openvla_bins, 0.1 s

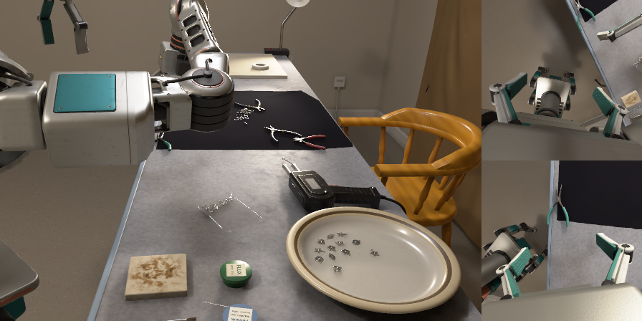R -188 -130 1165, -25 82 51, 92 4 39, 144. L -418 -266 1041, -3 91 42, 75 30 -59, 144. Camera 510, 3 -91 -42

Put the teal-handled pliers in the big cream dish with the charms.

123 130 135 123 137 126 255 128 128 128 128 128 128 255
